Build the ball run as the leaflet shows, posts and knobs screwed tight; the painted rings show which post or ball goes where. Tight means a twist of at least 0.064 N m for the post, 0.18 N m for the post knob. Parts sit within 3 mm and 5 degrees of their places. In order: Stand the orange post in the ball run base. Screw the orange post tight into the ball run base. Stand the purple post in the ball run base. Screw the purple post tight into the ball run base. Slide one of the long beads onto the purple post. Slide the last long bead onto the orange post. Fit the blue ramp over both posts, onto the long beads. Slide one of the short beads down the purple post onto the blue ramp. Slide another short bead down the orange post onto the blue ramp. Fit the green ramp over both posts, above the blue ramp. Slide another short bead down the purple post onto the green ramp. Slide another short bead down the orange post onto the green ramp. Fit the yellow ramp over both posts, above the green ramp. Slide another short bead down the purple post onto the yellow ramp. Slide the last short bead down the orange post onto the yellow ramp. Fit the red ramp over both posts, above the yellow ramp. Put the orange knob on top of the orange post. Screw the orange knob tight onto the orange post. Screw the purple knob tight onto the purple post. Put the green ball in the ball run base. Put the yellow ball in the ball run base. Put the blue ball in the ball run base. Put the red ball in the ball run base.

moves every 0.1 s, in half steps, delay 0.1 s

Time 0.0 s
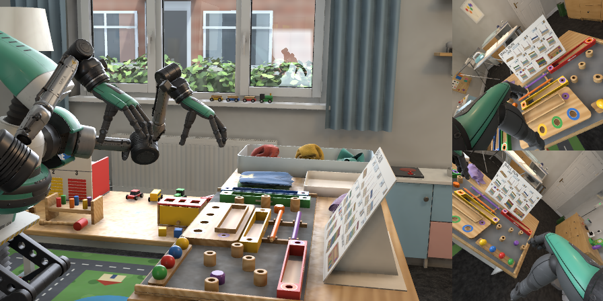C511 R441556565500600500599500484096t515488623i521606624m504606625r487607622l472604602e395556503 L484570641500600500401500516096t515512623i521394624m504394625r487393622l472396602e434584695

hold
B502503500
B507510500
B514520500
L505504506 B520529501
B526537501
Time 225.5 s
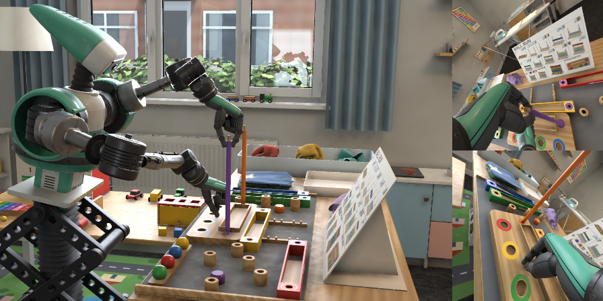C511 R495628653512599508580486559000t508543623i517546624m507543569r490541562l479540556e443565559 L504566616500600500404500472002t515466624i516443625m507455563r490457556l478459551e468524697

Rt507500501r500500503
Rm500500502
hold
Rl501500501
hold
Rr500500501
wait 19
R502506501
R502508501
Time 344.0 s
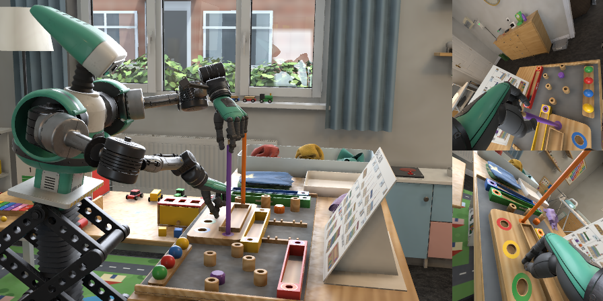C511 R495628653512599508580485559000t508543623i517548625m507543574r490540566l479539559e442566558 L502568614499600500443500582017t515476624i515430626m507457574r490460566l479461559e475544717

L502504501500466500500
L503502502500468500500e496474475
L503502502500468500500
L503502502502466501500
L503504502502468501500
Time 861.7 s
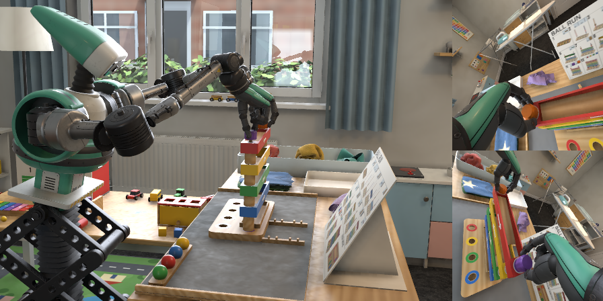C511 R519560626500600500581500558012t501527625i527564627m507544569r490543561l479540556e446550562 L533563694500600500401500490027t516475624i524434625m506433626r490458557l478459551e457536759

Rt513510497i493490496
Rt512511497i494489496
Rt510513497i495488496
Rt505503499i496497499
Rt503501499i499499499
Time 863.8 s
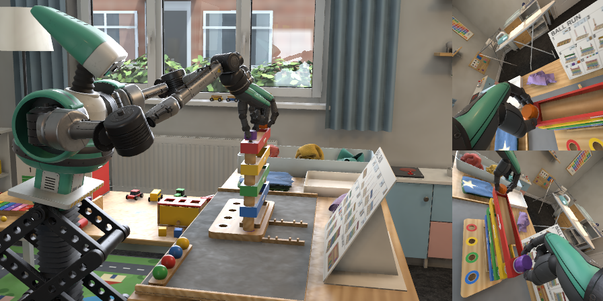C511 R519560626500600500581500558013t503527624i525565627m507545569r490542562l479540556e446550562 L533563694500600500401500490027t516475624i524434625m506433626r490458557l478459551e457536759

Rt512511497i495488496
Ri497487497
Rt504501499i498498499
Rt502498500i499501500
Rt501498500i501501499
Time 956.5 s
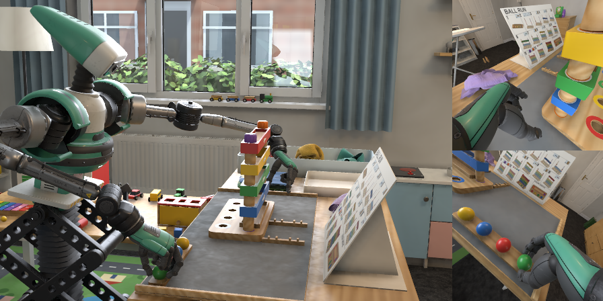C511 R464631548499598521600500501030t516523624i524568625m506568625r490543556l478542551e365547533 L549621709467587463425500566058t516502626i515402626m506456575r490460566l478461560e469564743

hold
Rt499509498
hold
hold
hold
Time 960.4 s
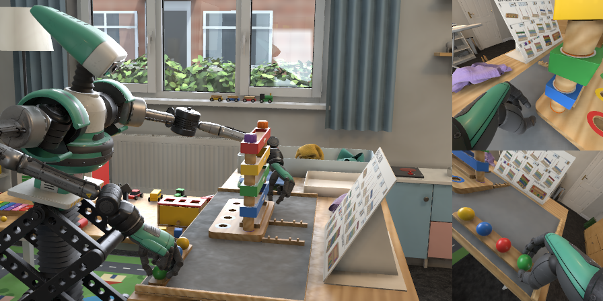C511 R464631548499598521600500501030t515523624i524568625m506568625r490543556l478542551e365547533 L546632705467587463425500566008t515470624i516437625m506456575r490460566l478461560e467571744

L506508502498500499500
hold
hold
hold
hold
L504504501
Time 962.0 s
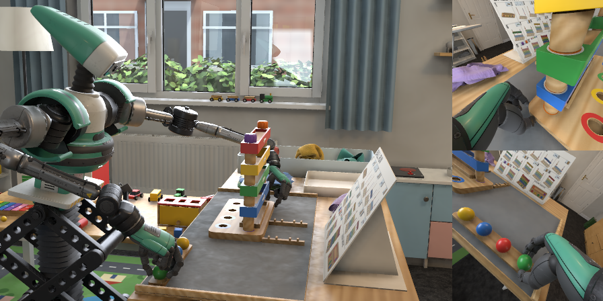C511 R464631548499598521600500502030t515523624i524568625m506568625r490543556l478542551e365547533 L543633702468587462424500565010t513470624i515434626m506456575r490460566l478461560e464570750

L490506490499500502500t502499500
L488506489t504499500i501506499
L485506486499500502500t505499500i501508499
L485506484t506499500i501510498
L485506484t507498500i502511498
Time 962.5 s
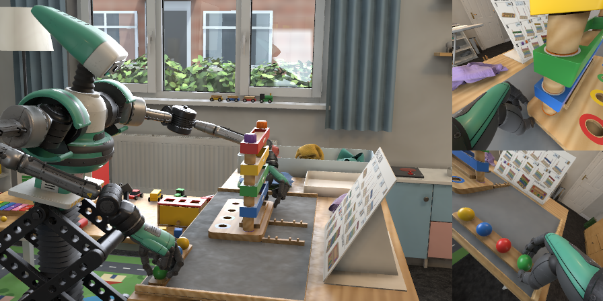C511 R464631548499598521600500502027t516524624i524567625m506567625r490543556l478542551e365547533 L541633701468587462423500564012t511471624i514431627m506456575r490460566l478461560e462570753

Rt500506499m500497499 L485508484499502502500
L485506484t508496499i501511497
Ri500497499 L486506482499500502500t509494499i502512497
L484506481i502512497
L484504481t505493499i501508498m500500499l500500499
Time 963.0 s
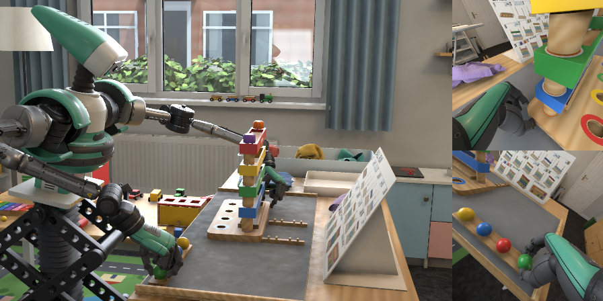C511 R464631548499598521600500502024t515526623i524566625m506565624r490543555l478542551e365547533 L538633700469587462422500563014t512474624i515434626m506456575r490460566l479461560e460569755

Ri499497500 L484506481t504490498i501510497m500500497r500500497l500500497
L486506482499500502500t504488498l501500497
L486506482i502511498m500500497r500500497e493486512
L484506481m500500497r500500497l501499498
L484506481t506491498i501510498m500500497l500500498
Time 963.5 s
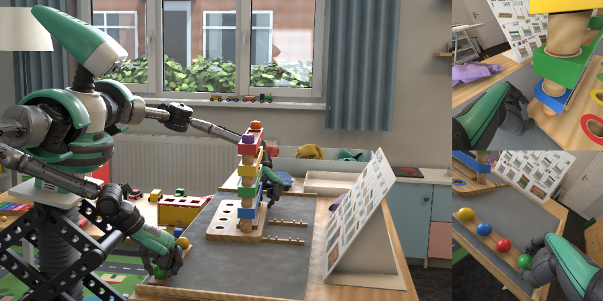C511 R464631548499598521600500502024t515526623i523566625m506565624r490543555l478542551e365547533 L536633698470587461422500562013t510473624i515434626m506456571r490460563l479461557e459568758

L484506481499500502500m500500497r500500497l500500498
L484506481m500500497r500499497l500500498
L484506481t507491499m500500497l500499498
L484506481
L484506481498500503500t508491499m500499498r500499499
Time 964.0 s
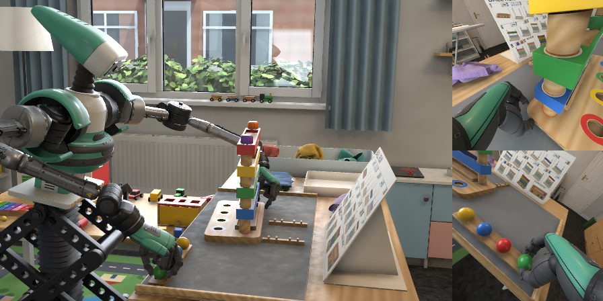C511 R464631548499598521600500501024t515526623i523566625m506565624r490543555l478542551e365547533 L534633697470587461421500561013t509473624i515434626m506456566r490459559l479460553e457567760

L484506481m500499499
L483506480
L483506480
L484506481499500502500
L486506482t510490499i501509498l500499499
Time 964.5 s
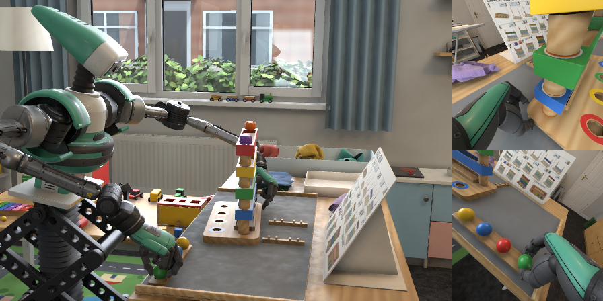C511 R464631548499598521600500501024t515526623i523566625m506565624r490543555l478542551e365547533 L531633695470587461421500561014t509474624i515434626m506455565r490458558l479459553e456566762

L488506483
L489506484
Lt510491499i501508498
Lt509492499
Li501507498m500500501r500500501l500501501
hold
Lm500501502
Lt510490498i501509498m500500501
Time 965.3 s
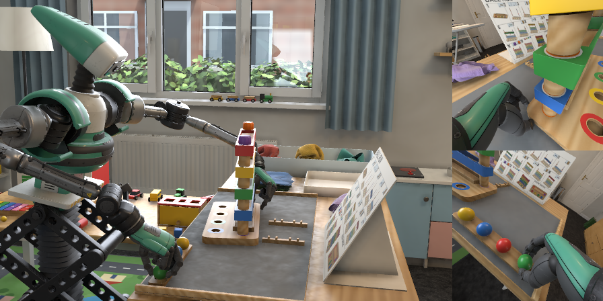C511 R464631548499598521600500501024t515526623i523566625m506565624r490543555l478542551e365547533 L530633694470587461420500560014t509474624i515434626m506456566r490458559l479459553e455566762

L494506488
L492506487499500502500m500500499
L490506483
L487506480r500500499
L486506479499500502500
L486506479
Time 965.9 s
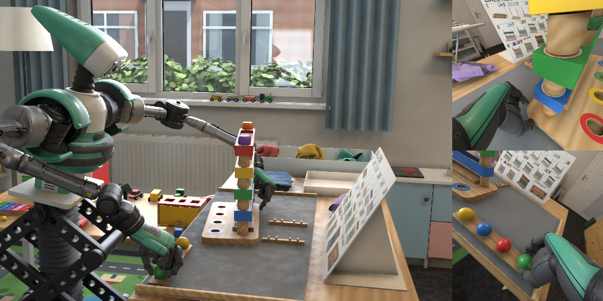C511 R464631548499598521600500502024t515526623i523566625m506565624r490543555l478542551e365547533 L529633693471587460420500560014t509474624i515434626m506456566r490458558l479459553e454566763

L486506479
L486506479
L486506479498500503500
L486506482
L489506484499500502500
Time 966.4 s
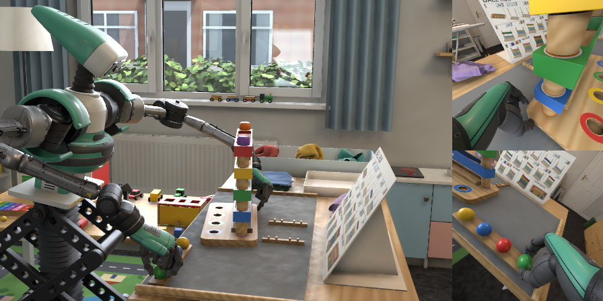C511 R464631548499598521600500501024t515526623i523566625m506565624r490543555l478542551e365547533 L526633691471587460419500559014t509474624i515434626m506456566r490458558l479459553e454565764

hold
hold
hold
R502492501 L497506490t505495500i500505499
R502478501 L500504493t499500500i500500501
R503456502 L504504498t500501500i500499500
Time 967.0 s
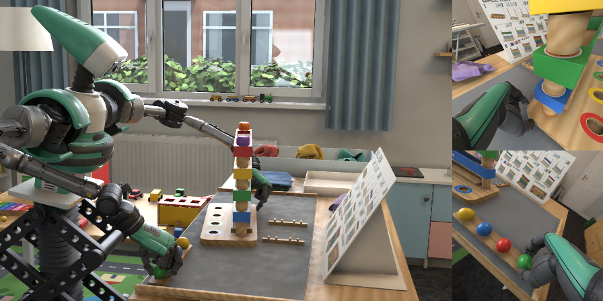C511 R464630548499598521600500501024t515526623i523566625m506565624r490543555l478542551e365547533 L526633691471587460419500559014t509474624i515434626m506456566r490458558l479459553e453565764

R504444508500498500500 L511506506t501501500i500498500
R509448532497490498500 L518502516t502501500i500498499
R515464556491482496500 L523496522t501502500i500497500
R521474573489476494500 L519486524t502507500i500492500m500500503r500501503l500501502
R521480578489474494500 L516480522t504510500i500489500m500500506r500501505l500501504
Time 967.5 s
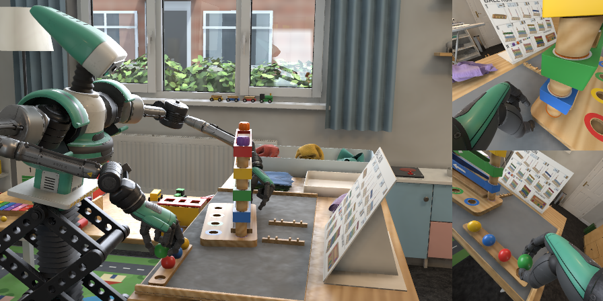C511 R465618553500598518600498508024t515526623i523566625m506565624r490543555l478542551e363545534 L528632693470587460420500559019t509477624i515431626m506456566r490458558l479459553e454566763

R521482578490472493500 L516474522t505507500m500500506r500501505l500501505
R520484580489472492500 L516472519m500500505r500501505
R523490580489472492500 L516472519i500499499l500500502e499478504
R521500578489470492500 L513474522t501500500l500500501
R523504577489470492500 L502478524m500500501
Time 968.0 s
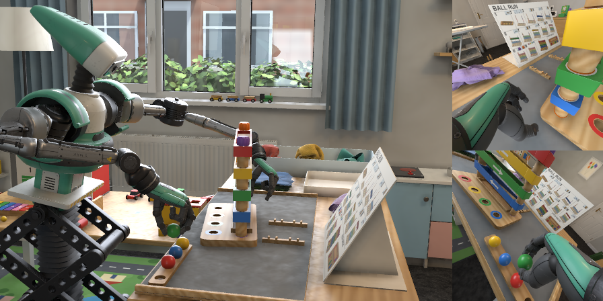C511 R470613572504600508594494533024t515526623i523566625m506565624r490543555l478542551e370549531 L532625698470587460419500559032t514486624i515420626m506456573r490460565l479461559e454563764

R521506578488470493500 L489482524503500500500
R521504578488470493500 L485482526504500498500
R523504577489470492500 L485482526504500498500
R524506575489470492500 L484482525504500498500
R524506575489472492500 L484484525
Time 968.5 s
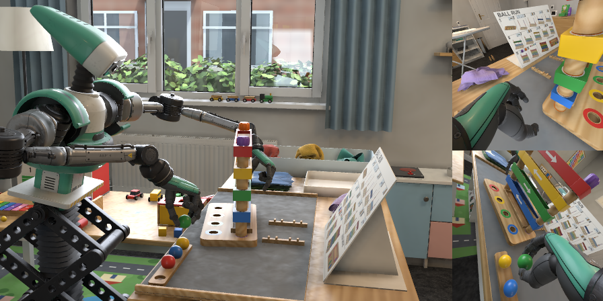C511 R475613592510599499581492558024t515526623i523566625m506565624r490543555l478542551e386557530 L529618704472588462419500559032t514486624i515420625m506456574r490460566l479461559e449560769

R523506577487472490500e556524509 L484484525501502498500
R523506577487470490500e559520511 L482484527504502498500
R523504577487470490500e558522516 L482482527504500498500
R521506576488470493500 L481484526503500500500
R525508574490474493500 L481482526503500500500
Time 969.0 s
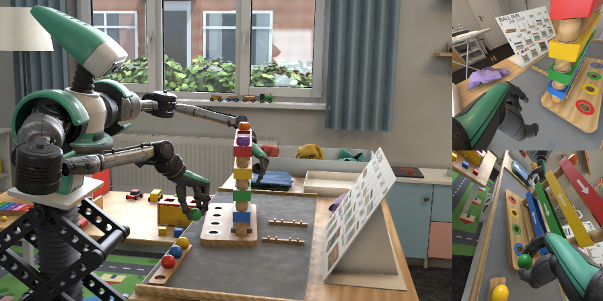C511 R481615611519598491562495578024t515526623i523566625m506565624r490543555l478542551e405566533 L524613711474590465419500559032t514486624i515420625m506456574r490460566l479461559e442557774

R529514572492478494500 L481486526504500498500
R533518572494484495500 L484486525
R536522572495488496500 L485486524501502498500
R534524568495490496500 L488488519503502500500
R532522561495490496500e540512533 L491492516503500500500
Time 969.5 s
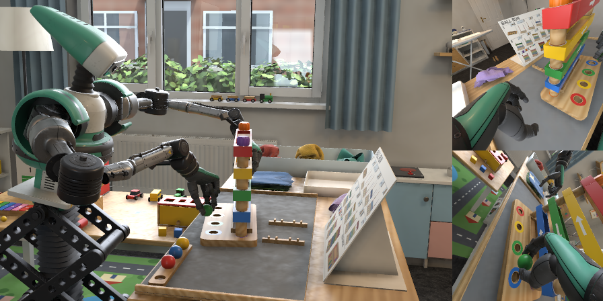C511 R490618631526596488545499589024t515526623i523566625m506565624r490543555l478542551e427575546 L518608717476591467420500559032t514486624i515420625m506456574r490460566l479461559e434555779

R525516544498492496500 L496496512
R517510528500496497500 L498498509500500500500
R508506513
hold
hold
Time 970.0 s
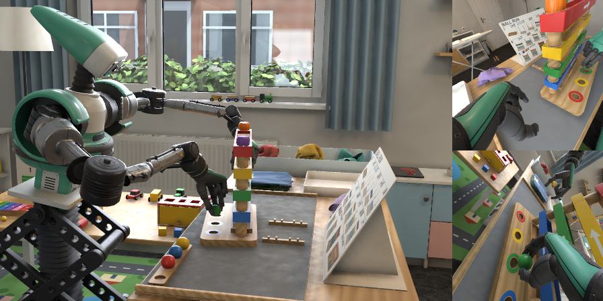C511 R494621640528595487541500591024t515526623i523566625m506565624r490543555l478542551e433577551 L516606719476592468419500559032t514486624i515420625m506456574r490460566l479461559e432555779

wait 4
R503502500
hold
hold
R502504501
hold
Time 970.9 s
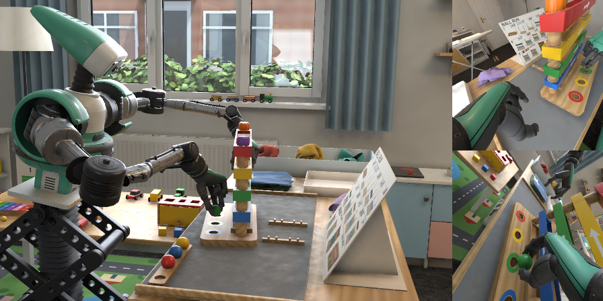C511 R494621639529595487541500591024t515526623i523566625m506565624r490543555l478542551e432577551 L516606719476592468419500559032t514486624i515420625m506456574r490460566l479461559e432555779

hold
hold
R502506501
R502510501
R502514501
R503514502
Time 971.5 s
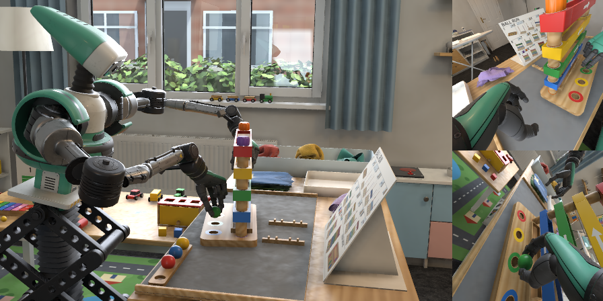C511 R494622639529595487541500591024t515526623i523566625m506565624r490543555l478542551e432577551 L516606719476592468419500559032t514486624i515420625m506456574r490460566l479461559e432555779

R502514504
R500514503
R500514503
R500514503
R503514502
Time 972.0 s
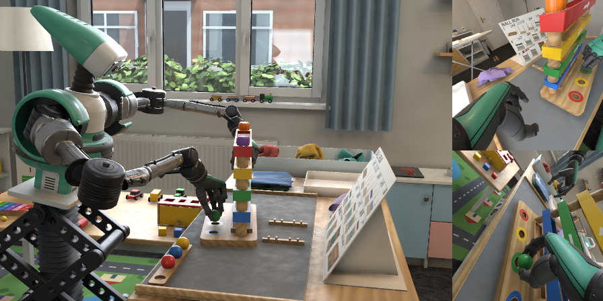C511 R494625639529595487541500591024t515526623i523566625m506565624r490543555l478542551e432579551 L516606719476592468419500559032t514486624i515420625m506456574r490460566l479461559e432555779

R503514502
R502514501
R502514501
R504510501
hold
